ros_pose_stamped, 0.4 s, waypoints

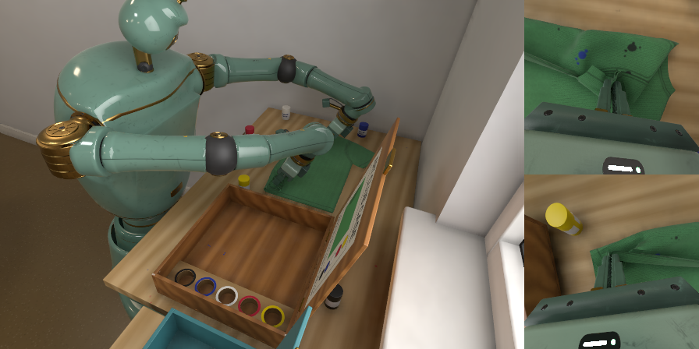R 452 136 29, -50 0 -87, 0 100 0, 4. L 519 405 31, -47 0 -88, 12 99 -7, 6. Base. Camera 724 -588 672, -32 71 -63, 91 42 1
right_pose: {position: {x: 0.4517, y: 0.1360, z: 0.0288}, orientation: {x: 0.000, y: -0.966, z: 0.001, w: 0.257}}
right_gripper: {position: 0.0035}
left_pose: {position: {x: 0.5189, y: 0.4055, z: 0.0312}, orientation: {x: -0.066, y: -0.967, z: 0.017, w: 0.244}}
left_gripper: {position: 0.0055}
base: {forward: 0.0000, left: 0.0000, turn_left: 0.000}

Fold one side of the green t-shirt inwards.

right_pose: {position: {x: 0.4453, y: 0.1365, z: 0.0374}, orientation: {x: 0.000, y: -0.969, z: 0.002, w: 0.248}}
right_gripper: {position: 0.0002}
left_pose: {position: {x: 0.5043, y: 0.4059, z: 0.0607}, orientation: {x: -0.061, y: -0.973, z: 0.011, w: 0.222}}
left_gripper: {position: 0.0072}
